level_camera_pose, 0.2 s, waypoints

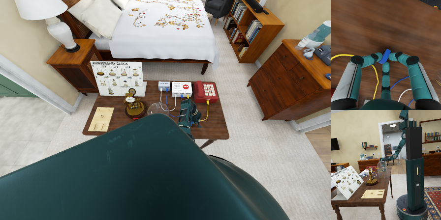R 206 824 362, 0 100 -1, -97 0 26, 17, tips 0 -18 152, 14 8 151, -14 8 151. Base. Head 64 60. Camera 844, 0 87 50, 100 0 0
R552706340500600499403500526017t500500500i500500500m500500500 B500500500 E500500

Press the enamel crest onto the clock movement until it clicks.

R552706340500600499403500526001t500510497i492495497m509495497
